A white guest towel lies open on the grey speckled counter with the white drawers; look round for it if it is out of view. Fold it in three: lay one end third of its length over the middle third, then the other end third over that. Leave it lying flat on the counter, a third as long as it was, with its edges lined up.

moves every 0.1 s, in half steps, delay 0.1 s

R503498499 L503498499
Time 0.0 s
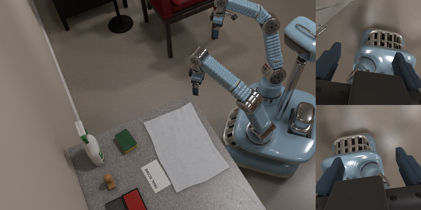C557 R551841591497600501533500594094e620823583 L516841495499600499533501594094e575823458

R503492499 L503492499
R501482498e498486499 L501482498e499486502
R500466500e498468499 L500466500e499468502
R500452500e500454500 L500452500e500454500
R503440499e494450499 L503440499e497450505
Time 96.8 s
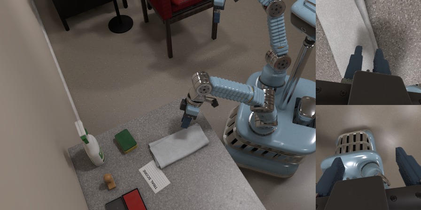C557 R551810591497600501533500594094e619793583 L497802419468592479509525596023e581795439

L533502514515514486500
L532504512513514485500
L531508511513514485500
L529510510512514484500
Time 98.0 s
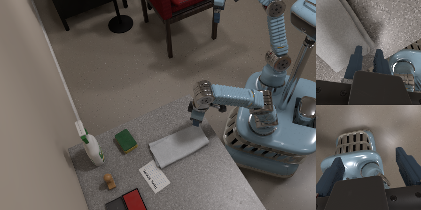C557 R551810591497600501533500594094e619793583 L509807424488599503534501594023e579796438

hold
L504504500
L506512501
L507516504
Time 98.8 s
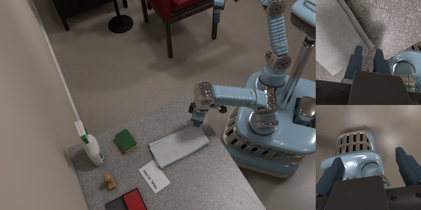C557 R551810591497600501533500594094e619793583 L510811425489599503534501594023e584794438

L505508503
L502506504
L504506505
L504504505
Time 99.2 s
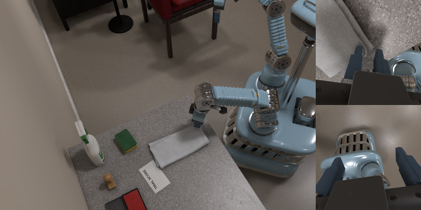C557 R551810591497600501533500594094e619793583 L511813425489599503534501594023e586794437

L504502505
L504500505
L504498505
L506498506
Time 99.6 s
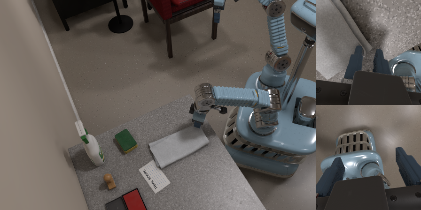C557 R551810591497600501533500594094e619793583 L511814426489599503534501594023e587794437

L505498507
L503498506
L503496506
L503496506
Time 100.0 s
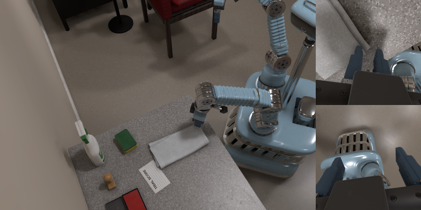C557 R551810591497600501533500594094e619793583 L512814427489599503534501594023e588794437

L505496507
hold
L504498505
hold
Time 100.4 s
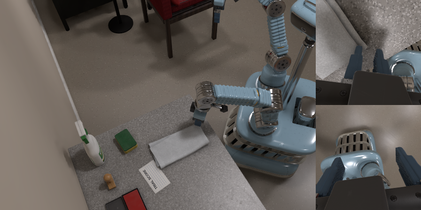C557 R551810591497600501533500594094e619793583 L512814428489599503534501594023e589793438

L504500505
hold
L503500502
L503500502
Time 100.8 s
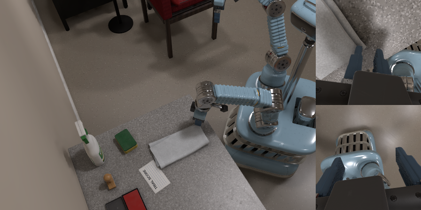C557 R551810591497600501533500594094e619793583 L512815429489599503534501594023e589793438

L503502502
L503502502
L502502501
hold
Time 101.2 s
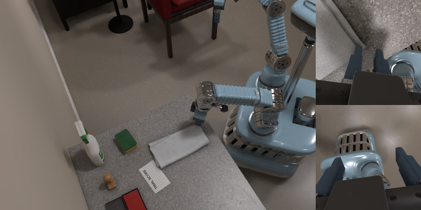C557 R551810591497600501533500594094e619793583 L512815429489599503534501594023e590793438

hold
hold
L502492501
L502488501
L503484502501500503500
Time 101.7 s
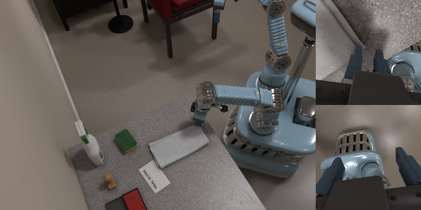C557 R551810591497600501533500594094e619793583 L512816429489599503534501594023e590793438

L503482502502500504500
L506478501501500505500
L504478500501500505508
L506476501503498506500
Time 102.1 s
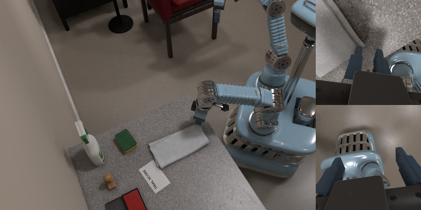C557 R551810591497600501533500594094e619793583 L512813429487599504534501594023e590793438

L507474500504494509519
L507470500505490512500
L507468500504488514516
L510468499503486515500
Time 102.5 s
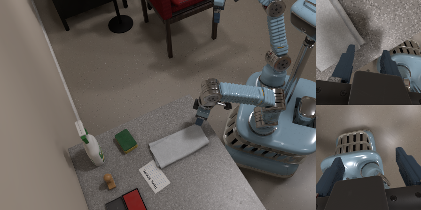C557 R551810591497600501533500594094e619793583 L513808429480598506530501595054e593793438

L511470497503484515510
L512472495503484515500
L511474497504486514509
L509476496502486513500
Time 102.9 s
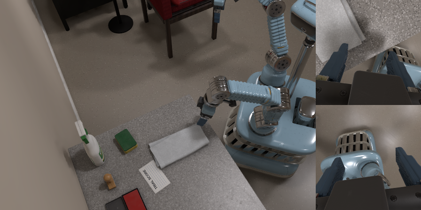C557 R551810591497600501533500594094e619793583 L515803428471596505521501598071e597792438

L509478496503486511508
L510480494501484510500
L511480493501484510506
L511480493501484510500
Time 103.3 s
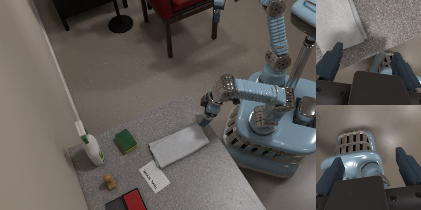C557 R551810591497600501533500594094e619793583 L516799427464593504512501599088e601792438

L510482494501484510500
L509488496499488506500
hold
hold
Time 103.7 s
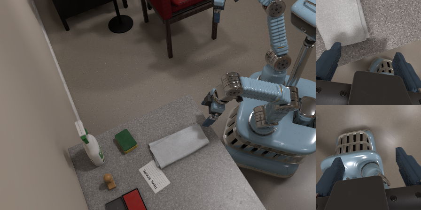C557 R551810591497600501533500594094e619793583 L518797426458591500502501600094e605792438

hold
L502498480502492497481
L504502461502486492464
L503504446501480489500
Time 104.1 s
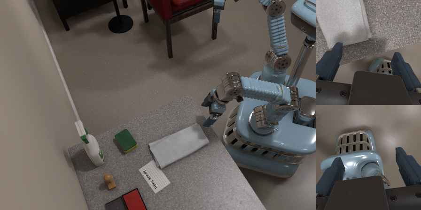C557 R551810591497600501533500594094e619793583 L518797423460592498497500600074e604792438

L504506449500480488469
L502506455499480490500
L501508459501482489487
L500508463501484489500
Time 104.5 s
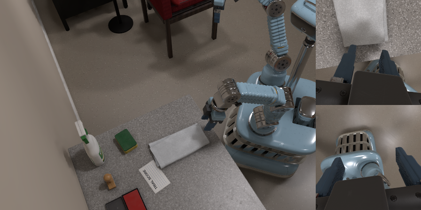C557 R551810591497600501533500594094e619793583 L518798414466594494486501599037e599792438

L499510465501484489492
L498512471500484491500
L496514475500484491492
L495516476501484489500
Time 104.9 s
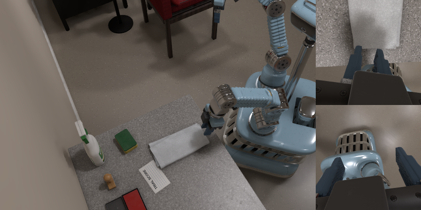C557 R551810591497600501533500594094e619793583 L518801408473596493475501597018e593793437

L497516477503484490494
L498518480503486490500
L498518483502488492500
L498518487502490492500
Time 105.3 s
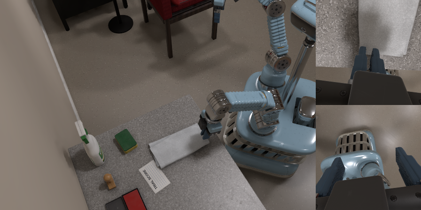C557 R551810591497600501533500594094e619793583 L517806404481598492465501594010e587794436

L500516491502492492500
L502514497503496495500
L501512498503498495503
L502510501502498497500
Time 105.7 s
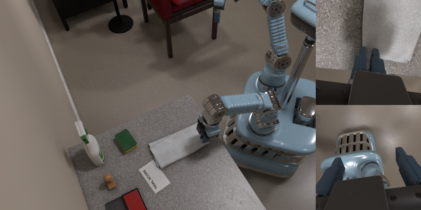C557 R551810591497600501533500594094e619793583 L516809402485599493462501593010e585795436

L502510501501498494497
L502510501
L500510500502500497500
L503510499502500497500
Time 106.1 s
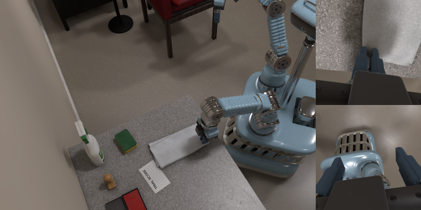C557 R551810591497600501533500594094e619793583 L516812402489599494461501592008e585795435

L503510499502500497500
L502508501502498497500
L502508501
L502508501501500498500
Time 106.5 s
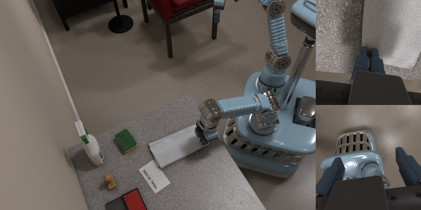C557 R551810591497600501533500594094e619793583 L516814402491599495461501592008e584795435

L504506500
hold
hold
L502498501
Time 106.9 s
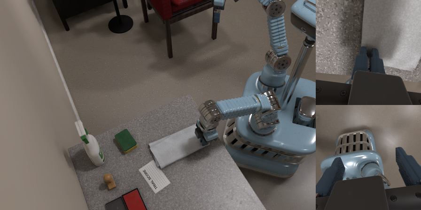C557 R551810591497600501533500594094e619793583 L516815402492600496461501592008e585795435

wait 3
L502498501
L502500501
L502502501
L502502501
L502502501
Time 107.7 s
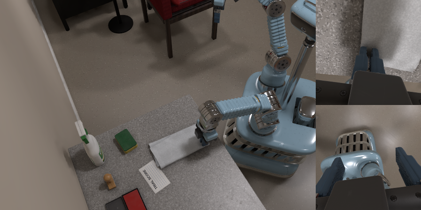C557 R551810591497600501533500594094e619793583 L516816402492600496461501592008e585795435

hold
hold
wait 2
L502490501
L502482501498500503500
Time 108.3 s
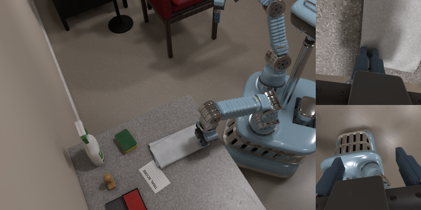C557 R551810591497600501533500594094e619793583 L516816402492600496461501592008e585795435

L502476501497500505500
L502476501496500507500
L503478499497500505500
L501478498499500506500
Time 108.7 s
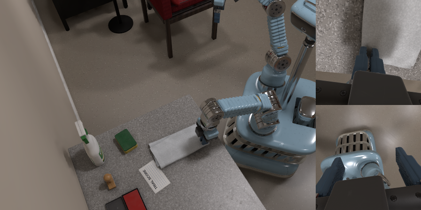C557 R551810591497600501533500594094e619793583 L516812402488599494461501592008e586795435

L501478498499500506500
L498480499496500507500
L495482497496500507500
L491484495496500507500
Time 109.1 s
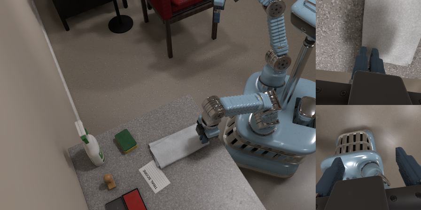C557 R551810591497600501533500594094e619793583 L516809402485599492461501592008e586795435

L486486492498500508500
L485486489498500508500
L484484488497500510500
L484486488496500507500
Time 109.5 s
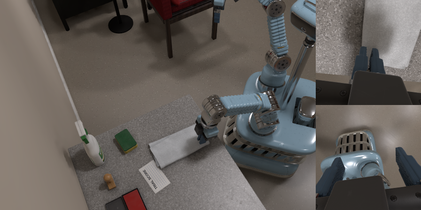C557 R551810591497600501533500594094e619793583 L513807400480598491461501592008e584795435

L490490494497500505500
hold
L503494499
hold
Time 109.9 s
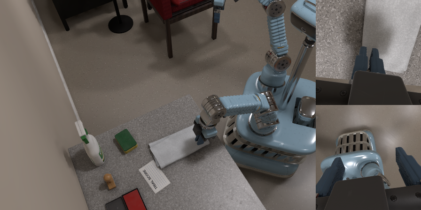C557 R551810591497600501533500594094e619793583 L511806399477597489461501592008e582796435

hold
L502498501
L498500499
L493506496502500497500
L490512494503500495500
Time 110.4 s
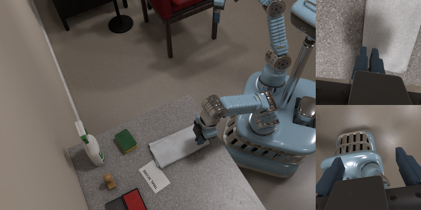C557 R551810591497600501533500594094e619793583 L510806399477597489461501592008e581796435

L488514493502500492500
L491512492501500494500
L494510494503500495500
L498512496503500495500
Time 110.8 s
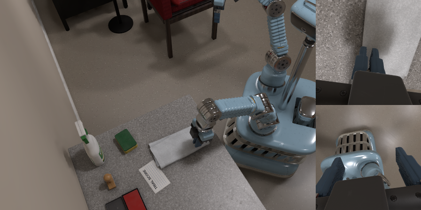C557 R551810591497600501533500594094e619793583 L508809397481598491461501592008e576798434

L498510499503500495500
L500510500
L502510501502500497500
L503510502500500496500
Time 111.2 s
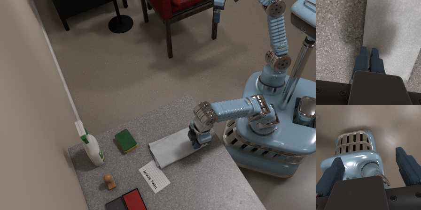C557 R551810591497600501533500594094e619793583 L507811397484599493461501592008e574799433

L501510503500500496500
L502510501502500497500
L502508501
L503508499501498498500
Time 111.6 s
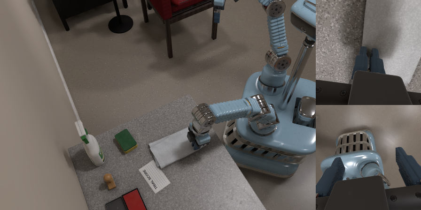C557 R551810591497600501533500594094e619793583 L507814397487599493461501592008e574799433

L502506501501500498500
L503504502501500498500
hold
hold
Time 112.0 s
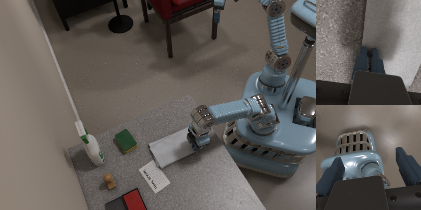C557 R551810591497600501533500594094e619793583 L507816397489599494461501592008e574799433

hold
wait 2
L502490501499500502500
L503482502498500503500
L502474504497500505500
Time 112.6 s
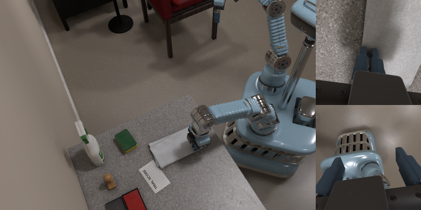C557 R551810591497600501533500594094e619793583 L507815397488599494461501592008e575799433

L504472505496500507500
L505472503497500510500
L505472503497500510506
L507470504497500510500
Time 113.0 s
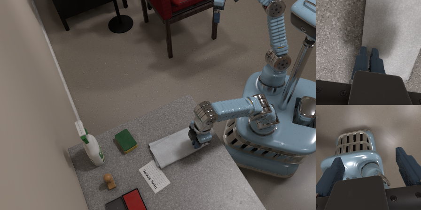C557 R551810591497600501533500594094e619793583 L508810397483598492461501592014e576798434

L510466506494500510514
L517462510493502512500
L523460516495502513516
L525460521495504513500
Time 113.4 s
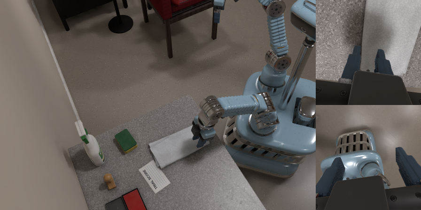C557 R551810591497600501533500594094e619793583 L510805398477597489461501592035e579797435

L528462523495504513514
L529464526495504513500
L530466524495504513508
L528468523496502511500
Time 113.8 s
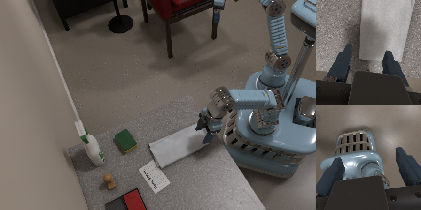C557 R551810591497600501533500594094e619793583 L514799403468594486463501593063e589794436

L528470523497502510508
L528474523497504510500
L530476524497504510507
L530476524498504508500
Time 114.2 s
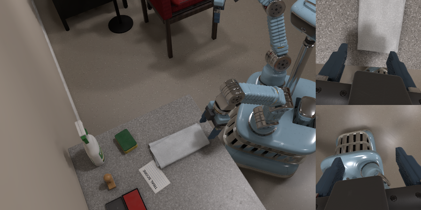C557 R551810591497600501533500594094e619793583 L519794407462591485465501594078e598792437

L529476526498504508506
L531478527498504508500e539496513
L532480528498504508505
L532480528498502508500
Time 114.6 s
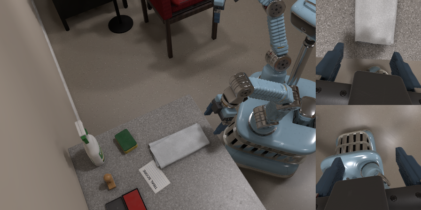C557 R551810591497600501533500594094e619793583 L525790412456589484467501594090e606792439

L532482528499504506504
L534484529499504506500
L534486529
L525490521498502503500
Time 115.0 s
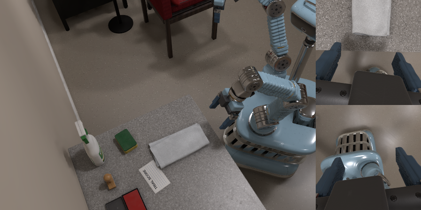C557 R551810591497600501533500594094e619793583 L532787418452586484469501595094e616792441

L513494510
L503498502500502500500
hold
hold
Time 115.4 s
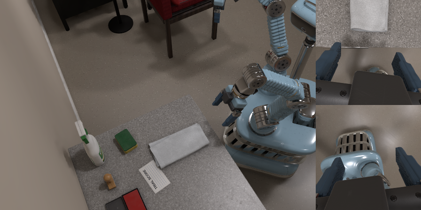C557 R551810591497600501533500594094e619793583 L533787419452586484470501595094e617792441

hold
hold
hold
hold
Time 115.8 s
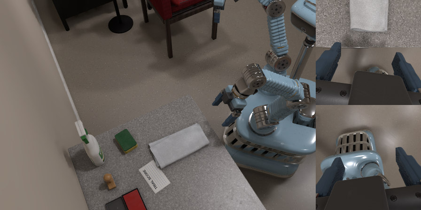C557 R551810591497600501533500594094e619793583 L533787419452586484470501596094e617792441

hold
hold
hold
